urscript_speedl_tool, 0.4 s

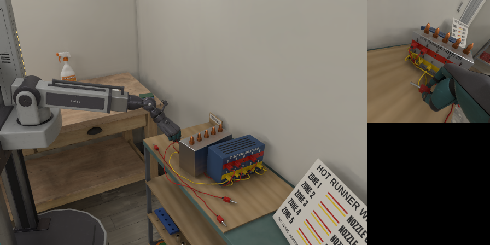R -24 956 1561, 20 95 23, 75 0 -66, 0, tips 16 38 121, 16 62 122, 7 32 70, -8 29 64, -17 31 56. Base. Camera 1884, 1 48 88, 100 -1 0

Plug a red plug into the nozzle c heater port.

speedl(in_tool([0.004, 0.014, -0.012, -0.13, 0.00, 0.39]), a=5)
rq_move(255)
set_thumb([0.000, 0.001, -0.001])
set_index([0.001, -0.003, -0.001])
set_middle([0.000, 0.000, 0.000])
set_ring([0.000, 0.000, 0.000])
set_little([0.000, -0.001, -0.004])
set_base([0.000, 0.000, 0.000])
